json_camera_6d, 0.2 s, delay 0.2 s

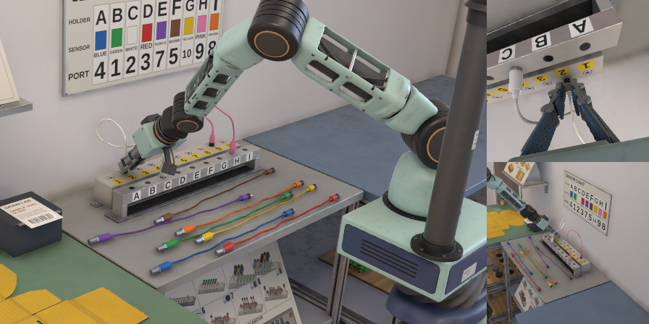R -264 4 1881, -54 38 75, -73 23 -64, 13. Base. Camera 855, 9 -92 -39
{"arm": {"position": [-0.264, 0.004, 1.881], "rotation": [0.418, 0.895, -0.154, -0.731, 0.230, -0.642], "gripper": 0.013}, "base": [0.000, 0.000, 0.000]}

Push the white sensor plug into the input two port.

{"arm": {"position": [-0.265, 0.015, 1.886], "rotation": [0.430, 0.888, -0.166, -0.732, 0.235, -0.640], "gripper": 0.000}, "base": [0.000, 0.000, 0.000]}
